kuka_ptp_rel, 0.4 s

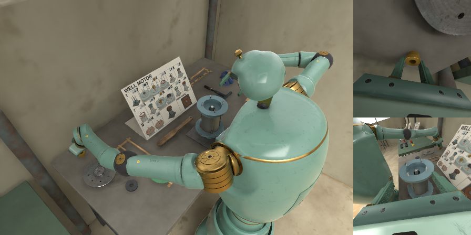R joints 47 95 -47 125 -35 67 -109, 351 -234 257, 1 95 -31, 100 -1 0, 100. L joints 77 31 -61 33 75 -66 36, 723 441 33, 45 13 -88, -28 96 0, 37. Torso joints 280. Base. Camera -113 577 952, 51 -49 -70, -70 -71 -1

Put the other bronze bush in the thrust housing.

L: PTP_REL {A1 -0.93, A2 6.09, A3 0.27, A4 13.62, A5 0.61, A6 -6.97, A7 8.95}
L: GRIP(0.0)
